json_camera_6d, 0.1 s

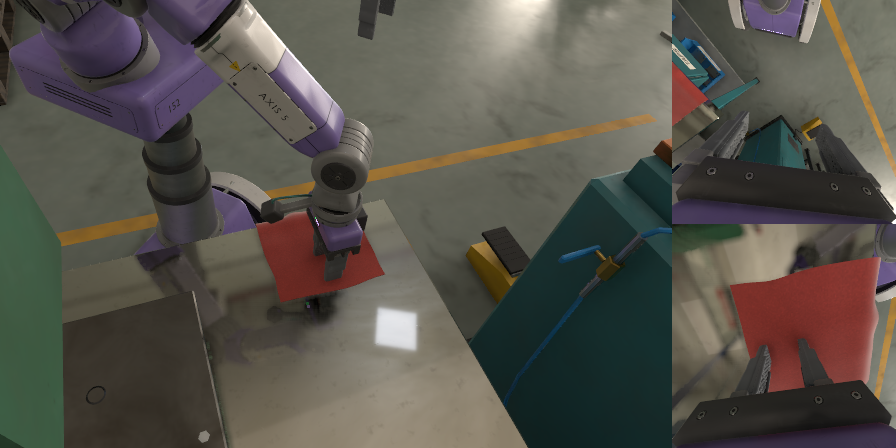R -13 58 721, -10 63 77, -36 -75 56, 40. L 74 -372 817, -9 63 77, 41 -68 61, 94. Camera 607, 10 -63 -77
{"right": {"position": [-0.013, 0.058, 0.721], "rotation": [-0.929, 0.221, -0.297, -0.357, -0.747, 0.561], "gripper": 0.040}, "left": {"position": [0.074, -0.372, 0.817], "rotation": [-0.908, -0.371, 0.193, 0.408, -0.680, 0.609], "gripper": 0.094}}

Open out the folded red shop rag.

{"right": {"position": [-0.013, 0.065, 0.721], "rotation": [-0.930, 0.218, -0.297, -0.354, -0.751, 0.557], "gripper": 0.040}, "left": {"position": [0.075, -0.371, 0.817], "rotation": [-0.908, -0.372, 0.192, 0.408, -0.681, 0.609], "gripper": 0.094}}
